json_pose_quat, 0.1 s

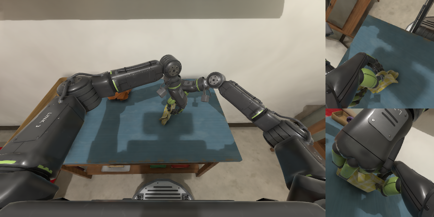R 545 -68 855, 11 29 -95, 33 89 31, 0, tips 16 41 123, 24 56 125, 6 55 125, -10 43 56, -22 42 51. L 453 -37 872, 13 37 -92, 32 86 40, 1, tips 16 -42 123, 23 -57 124, 6 -58 125, -10 -43 56, -22 -42 51. Base. Head 0 51. Camera 99 -1 1331, 62 0 -78, 0 -100 0
{"right": {"position": [0.545, -0.068, 0.855], "rotation": [0.027, 0.172, 0.973, 0.154], "gripper": 0.000, "thumb": [0.016, 0.041, 0.123], "index": [0.024, 0.056, 0.125], "middle": [0.006, 0.055, 0.125], "ring": [-0.010, 0.043, 0.056], "little": [-0.022, 0.042, 0.051]}, "left": {"position": [0.453, -0.037, 0.872], "rotation": [0.033, 0.170, 0.964, 0.200], "gripper": 0.001, "thumb": [0.016, -0.042, 0.123], "index": [0.023, -0.057, 0.124], "middle": [0.006, -0.058, 0.125], "ring": [-0.010, -0.043, 0.056], "little": [-0.022, -0.042, 0.051]}, "base": [0.000, 0.000, 0.000], "head": [0.002, 0.899]}

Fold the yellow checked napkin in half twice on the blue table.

{"right": {"position": [0.539, -0.083, 0.845], "rotation": [0.027, 0.172, 0.972, 0.158], "thumb": [0.018, 0.057, 0.117], "index": [0.022, 0.048, 0.122], "middle": [0.005, 0.047, 0.121], "little": [-0.021, 0.042, 0.051]}, "left": {"position": [0.447, -0.052, 0.862], "rotation": [0.035, 0.169, 0.964, 0.203], "gripper": 0.000, "thumb": [0.017, -0.055, 0.117], "index": [0.022, -0.050, 0.122], "middle": [0.005, -0.050, 0.121]}, "head": [0.002, 0.897]}
